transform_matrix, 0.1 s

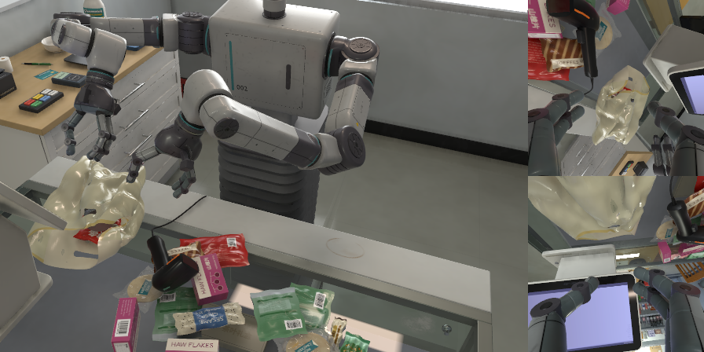R 623 -242 1182, 68 5 -73, 0 100 7, 45, tips 0 -31 145, 12 31 146, -12 30 146. L 644 -48 1165, 23 -45 -86, 54 -68 50, 85, tips 0 51 146, 12 -50 147, -12 -50 147. Camera 1291 410 1785, -75 -25 -61, -34 94 3
right matrix: -0.736 0.002 0.677 0.623 0.048 0.998 0.049 -0.242 -0.675 0.069 -0.735 1.182; gripper: 0.045; thumb: 0.000 -0.031 0.145; index: 0.012 0.031 0.146; middle: -0.012 0.030 0.146
left matrix: 0.813 0.536 0.229 0.644 0.576 -0.681 -0.453 -0.048 -0.087 0.500 -0.862 1.165; gripper: 0.085; thumb: 0.000 0.051 0.146; index: 0.012 -0.050 0.147; middle: -0.012 -0.050 0.147

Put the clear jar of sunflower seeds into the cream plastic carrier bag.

right matrix: -0.735 0.002 0.678 0.623 0.048 0.998 0.049 -0.242 -0.676 0.069 -0.734 1.183; index: 0.012 0.032 0.146; middle: -0.012 0.031 0.146
left matrix: 0.813 0.535 0.229 0.643 0.576 -0.680 -0.453 -0.049 -0.087 0.500 -0.862 1.166; gripper: 0.084; thumb: 0.000 0.052 0.146; index: 0.012 -0.051 0.147
